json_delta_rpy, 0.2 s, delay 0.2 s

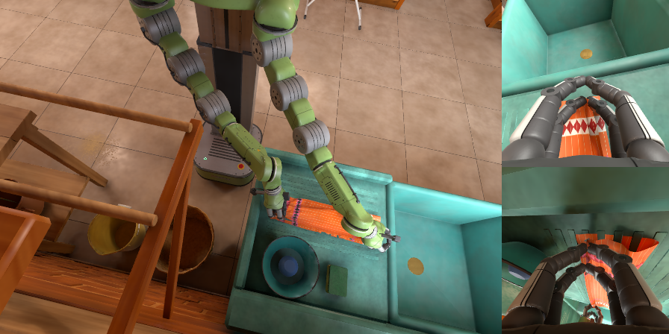R 557 365 32, 30 34 -89, -95 12 -28, 0, tips 19 -3 147, 18 8 148, -18 5 148, -18 -6 148. L 572 768 36, 1 72 -69, 97 -17 -17, 0, tips 18 5 148, 18 -5 149, -18 -5 148, -18 9 148. Camera 790 251 938, -40 -4 -91, -21 98 6

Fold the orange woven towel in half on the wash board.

{"right": {"position": {"x": -20.4, "y": 0.5, "z": 29.0}, "rotation": {"roll": 0.0, "pitch": 2.1, "yaw": 1.2}}, "left": {"position": {"x": -22.0, "y": -0.5, "z": 30.3}, "rotation": {"roll": -4.5, "pitch": -2.1, "yaw": 2.0}}}
